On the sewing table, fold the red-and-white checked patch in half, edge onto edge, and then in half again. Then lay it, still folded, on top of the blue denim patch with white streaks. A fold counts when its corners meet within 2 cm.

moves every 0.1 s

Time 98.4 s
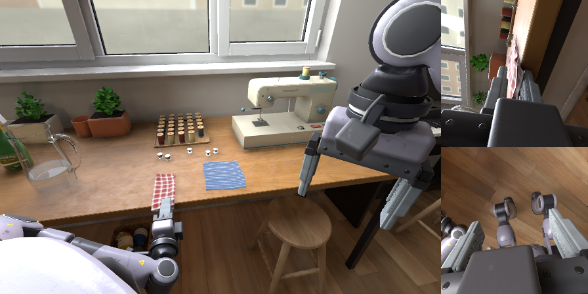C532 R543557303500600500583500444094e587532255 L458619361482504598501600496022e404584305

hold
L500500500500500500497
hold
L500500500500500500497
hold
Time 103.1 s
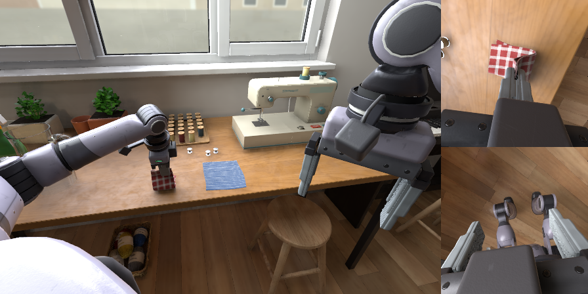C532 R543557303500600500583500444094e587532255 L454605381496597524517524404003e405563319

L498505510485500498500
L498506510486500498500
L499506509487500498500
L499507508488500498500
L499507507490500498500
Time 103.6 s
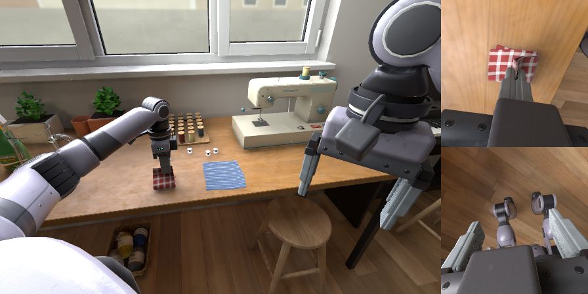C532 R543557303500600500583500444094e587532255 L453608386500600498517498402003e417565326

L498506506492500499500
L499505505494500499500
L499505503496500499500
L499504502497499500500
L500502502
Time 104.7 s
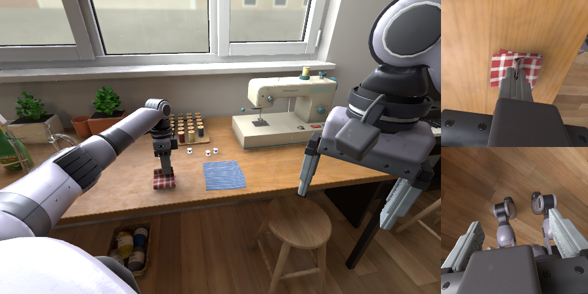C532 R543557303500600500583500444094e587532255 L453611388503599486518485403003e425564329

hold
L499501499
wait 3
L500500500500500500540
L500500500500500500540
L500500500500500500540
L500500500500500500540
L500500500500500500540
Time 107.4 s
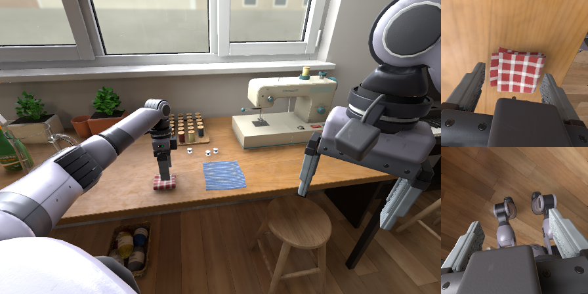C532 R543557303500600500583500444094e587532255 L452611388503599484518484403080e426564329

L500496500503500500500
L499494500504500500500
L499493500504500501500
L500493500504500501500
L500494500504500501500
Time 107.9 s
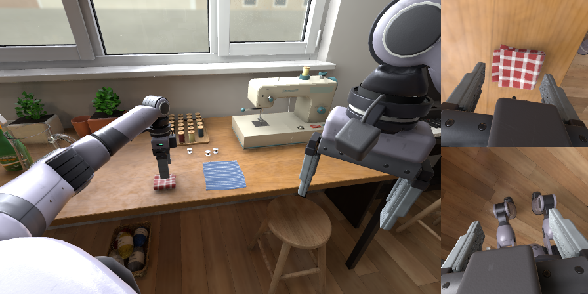C532 R543557303500600500583500444094e587532255 L452608388501600492518492402080e422564328

L499496500504500500500
L500498500
hold
hold
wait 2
L499501500
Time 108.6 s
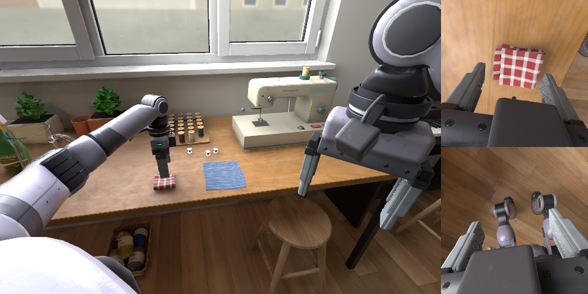C532 R543557303500600500583500444094e587532255 L452607388501600494518494402080e420564327

L499502500501500501500
L499503500502500501500
L499503501502500500500
L498504501502500500500
L498505500502500500500
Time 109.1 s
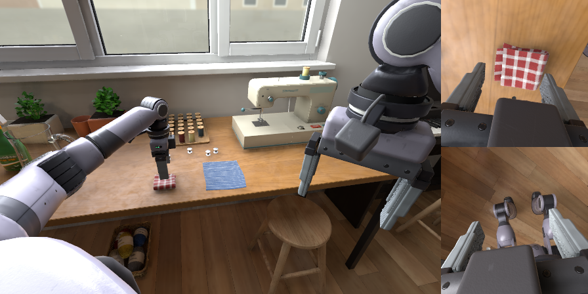C532 R543557303500600500583500444094e587532255 L451609388501600497518497402080e419564327

L499506500502500501500
L499506501502500500500
L499506501
L498506501
L499506501
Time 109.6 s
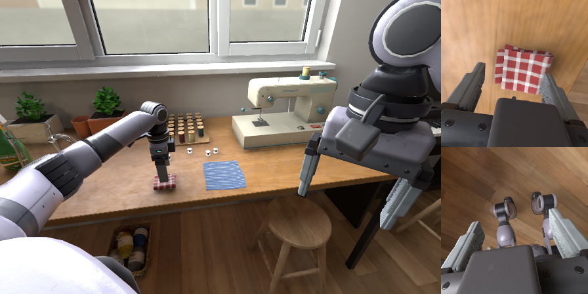C532 R543557303500600500583500444094e587532255 L451612389501600500518499402080e417565326

L499506501
L499506501
L499506502
L500506502
L500505503
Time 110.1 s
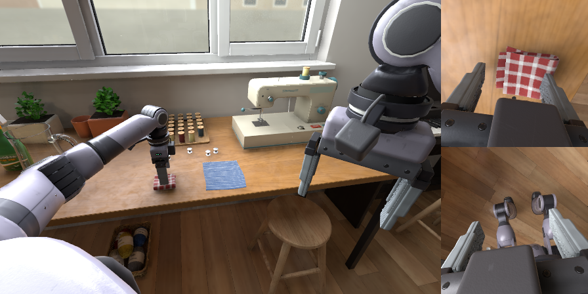C532 R543557303500600500583500444094e587532255 L450615390500600500518499402080e418566326

L500504503
L500504503
L500503503
L499502502
L499501501
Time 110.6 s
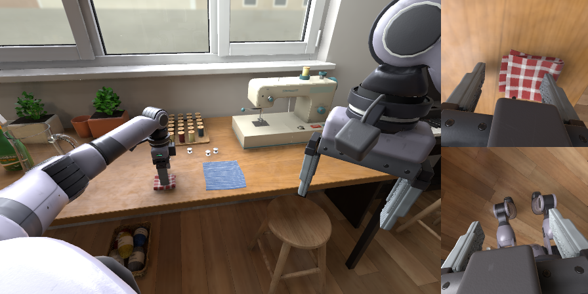C532 R543557303500600500583500444094e587532255 L450617391501600499518499402080e419567326

hold
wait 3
L500501501
hold
L500501502
L500500502
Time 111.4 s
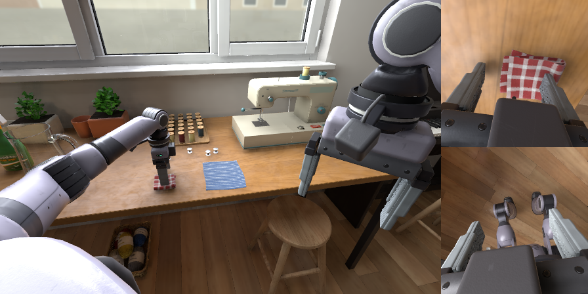C532 R543557303500600500583500444094e587532255 L450617392501600500518499402080e420567326

L500500502
L500500502
L500500503
hold
L500500501
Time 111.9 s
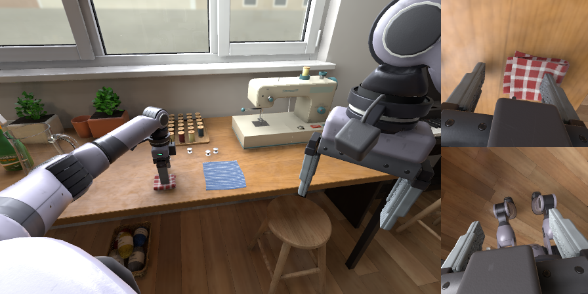C532 R543557303500600500583500444094e587532255 L450617393500600500518499402080e421567327

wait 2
L500499500
L500497500
L500494500
L501493500
L501493500
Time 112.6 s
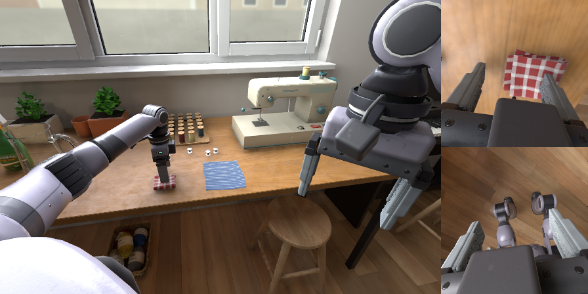C532 R543557303500600500583500444094e587532255 L450615393501600500518500402080e421566327

L500493500
L499494498
L499494497
hold
L499499499
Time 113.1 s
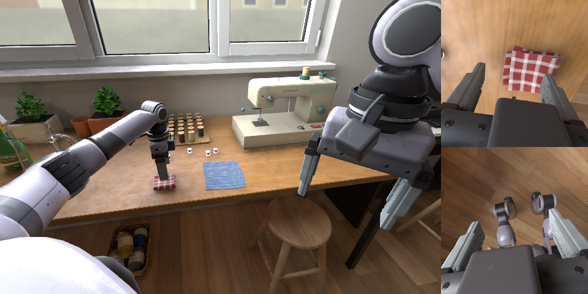C532 R543557303500600500583500444094e587532255 L450612392501600500518500402080e420565327

hold
hold
L500499499500500500497
hold
L499499497
L499499496
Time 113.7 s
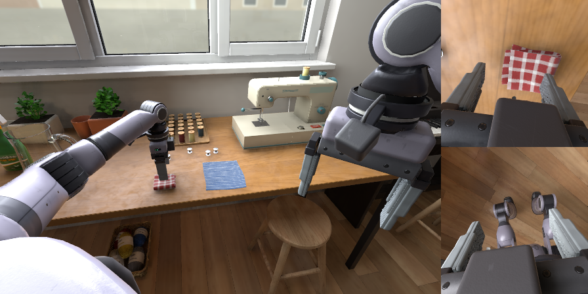C532 R543557303500600500583500444094e587532255 L450612391501600500518500402080e419565327

L499499495500500500497
L499500494500500500497e492497497
L499501493500500500497
L499502493500500500497
L500504494500500500497
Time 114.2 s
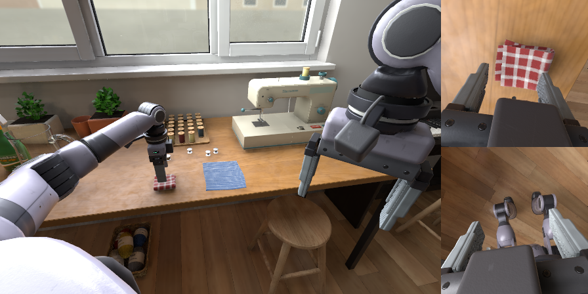C532 R543557303500600500583500444094e587532255 L449612388500600500518500402071e415565325

L499504496500500500497
L499504498500500500497
L500504500500500500497
L501504500500500500497
L501503500500500500497
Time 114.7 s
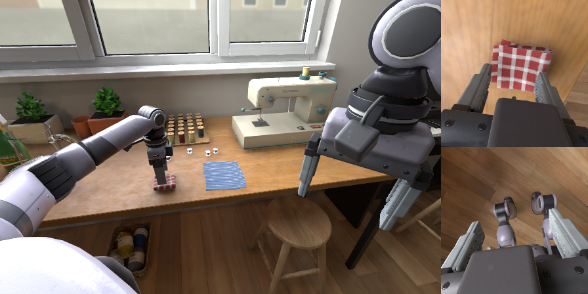C532 R543557303500600500583500444094e587532255 L449614387500600500518500402063e414566324

L500501500500500500497
L500500500500500500497
L500500500500500500497
L500500500500500500497
L499500500500500500497
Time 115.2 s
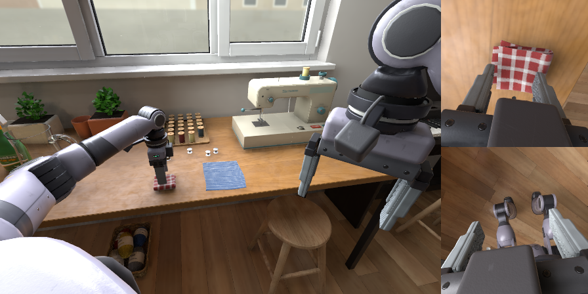C532 R543557303500600500583500444094e587532255 L449615387500600500518500402056e414566324

L499500500500500500497
L500500500500500500497
L500500500500500500497
L500500500500500500497
L500500500500500500497
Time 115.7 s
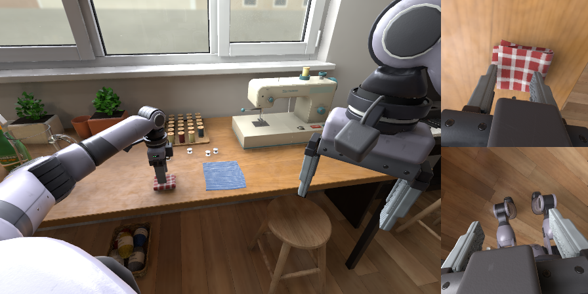C532 R543557303500600500583500444094e587532255 L449615387500600500518500402048e414566324

L500500500500500500497
L500500500500500500497
L500500500500500500497
L500500500500500500497
L500500500500500500497
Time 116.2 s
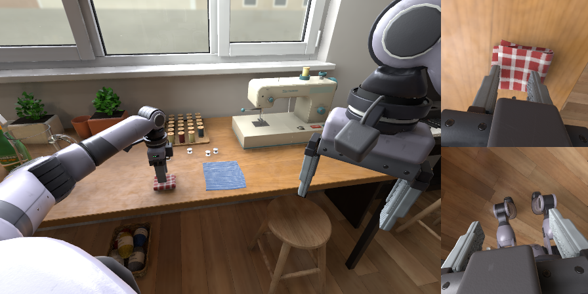C532 R543557303500600500583500444094e587532255 L449615387500600500518500402041e414566324

L500500500500500500497
L500500500500500500497
L500500500500500500497
L500500500500500500497
L500500500500500500497
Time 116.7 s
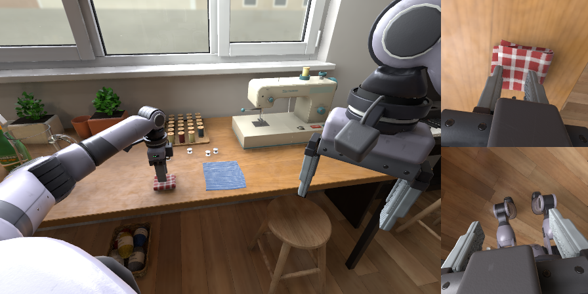C532 R543557303500600500583500444094e587532255 L449615387500600500518500402033e414566324

L500500500500500500497
L500500500500500500494
L500500499
hold
L499501499
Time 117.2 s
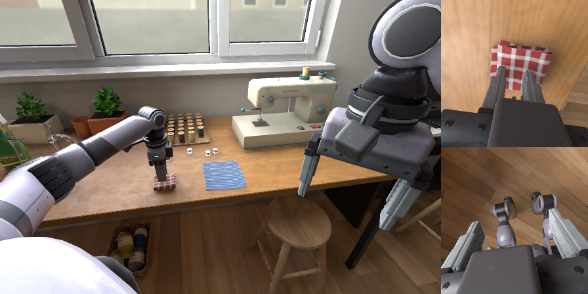C532 R543557303500600500583500444094e587532255 L449615387500600500518500402026e414566324

hold
L500502500
L500502500
L500502500
hold
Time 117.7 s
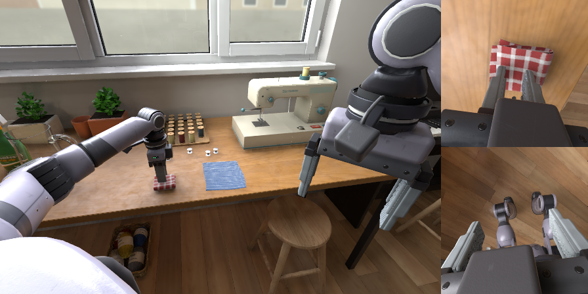C532 R543557303500600500583500444094e587532255 L449616387500600500518500402026e414566324

hold
L501501500
L501503500
L500504500
L499504500
L500503500
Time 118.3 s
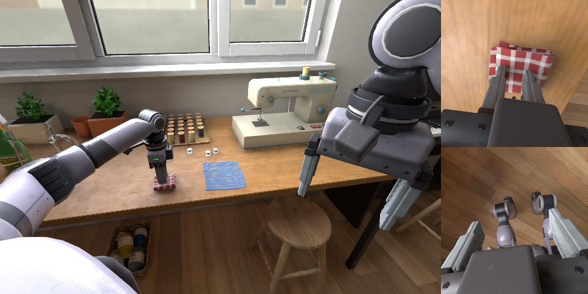C532 R543557303500600500583500444094e587532255 L449617387500600500518500402026e414566324

L500503500
L500503500
L499503500
L500502500
L500502500
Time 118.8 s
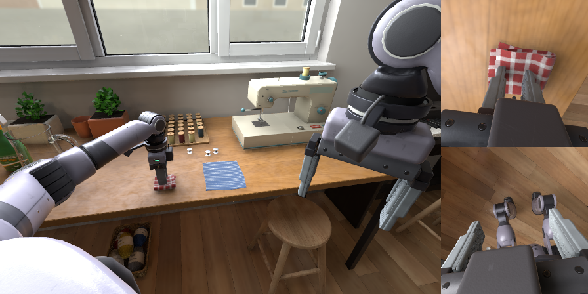C532 R543557303500600500583500444094e587532255 L449618387500600500518500402026e414567323

L500502500
L500503500
L500503500
L500503499
L500500500
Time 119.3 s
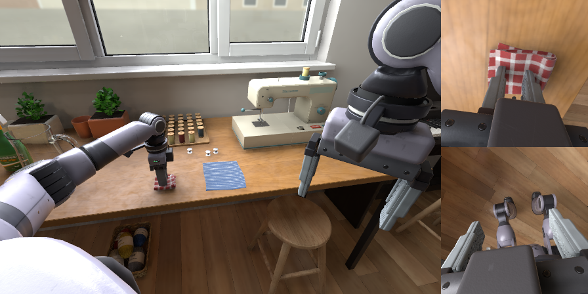C532 R543557303500600500583500444094e587532255 L449619387500600500518500402026e414567323

hold
hold
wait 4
L500501500
L500502500500502500500
L500502499500504500500
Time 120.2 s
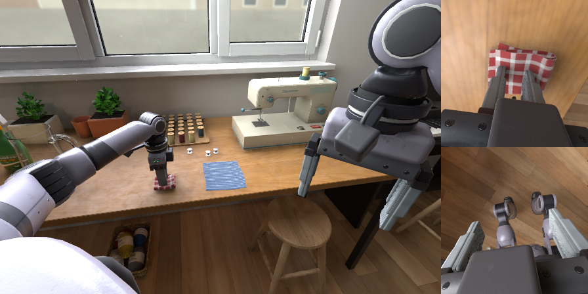C532 R543557303500600500583500444094e587532255 L449619387500600500516500401026e414567323

L500501499499506500500
L500502498499509500500
L501502497500511500500
L501502496500511500500
L501502496500512500500
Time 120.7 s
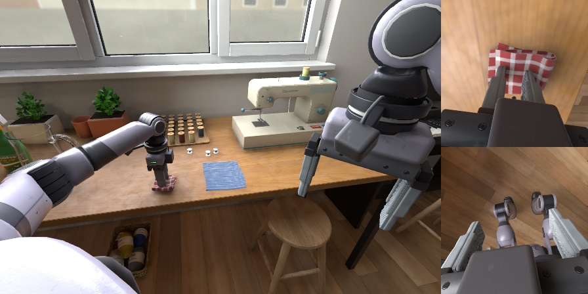C532 R543557303500600500583500444094e587532255 L449619386500600500499500400026e413567323

L502502495499514500500
L502502495499516500500
L502502494499517500500
L502502493500517500500
L502502493500517500500
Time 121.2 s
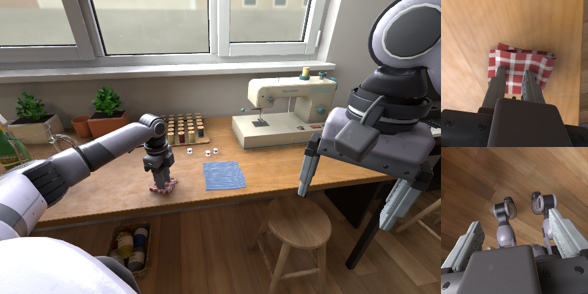C532 R543557303500600500583500444094e587532255 L450619383500600500474500403026e411566322

L502502492499517500500
L502502492499517500500
L502502491499517500500
L502502491499517500500
L502502490499517500500
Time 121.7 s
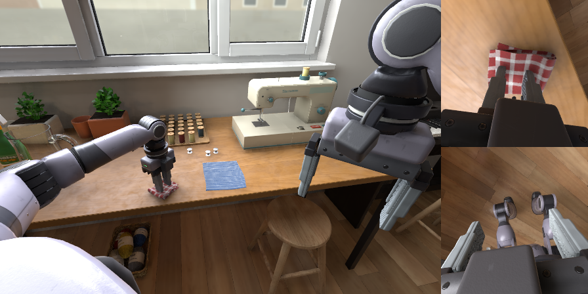C532 R543557303500600500583500444094e587532255 L451619379500600500444500417026e409566321

L503502490499517500500
L503502490499516500500
L503502490500516500500
L502502490500517500500
L502502490499517500500
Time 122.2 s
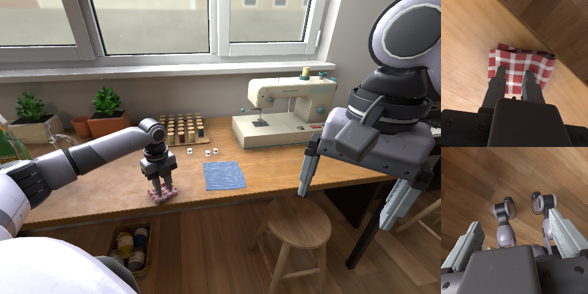C532 R543557303500600500583500444094e587532255 L452619374500600500422500437026e406565319

L502502491499517500500
L502502491499517500500
L503502491499517500500
L503502490499517500500
L502502491500516500500
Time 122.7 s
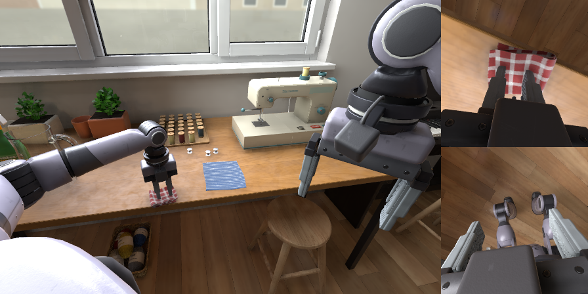C532 R543557303500600500583500444094e587532255 L454619370500600500407500462026e404564318

L501502492500513500500
L502502492499511500500
L502502492499509500500
L502502493499507500500
L501502494499506500500
